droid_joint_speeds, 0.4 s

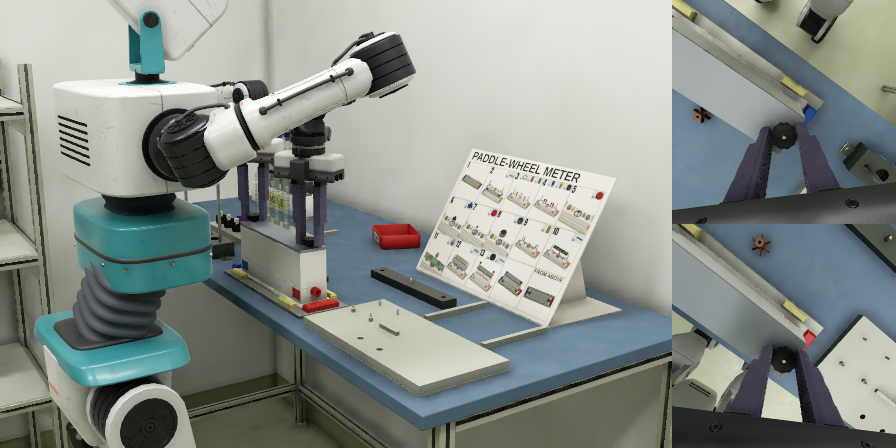R joints 117 27 -110 119 -72 73 58, 348 -78 139, 0 0 -100, 46 -89 0, 29. L joints 87 46 -79 125 94 -99 -60, 357 166 139, 0 0 -100, -66 75 0, 29. Torso joints 384. Base. Camera -457 -1385 550, 54 81 -24, 83 -55 -1

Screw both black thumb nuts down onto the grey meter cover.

[0.20, -0.08, -0.22, 0.00, 0.14, -0.21, 2.02, 0.82, -0.02, 0.00, 0.02, 0.00, -0.02, -0.01, -2.09, 0.82, 0.003, 0.000, 0.000, 0.000]
